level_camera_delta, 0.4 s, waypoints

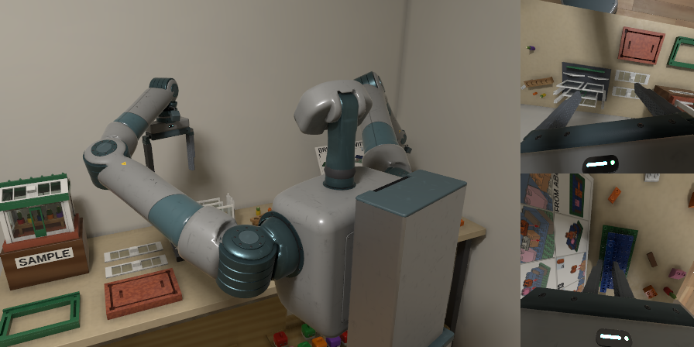R 517 691 1524, 0 100 0, 38 0 -92, 23. L -292 437 1209, 0 100 0, -78 0 -63, 128. Base. Camera 1561, -1 35 94, 100 2 0

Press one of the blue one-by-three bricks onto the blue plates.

R499496500 L500500500500500500500 B500500500
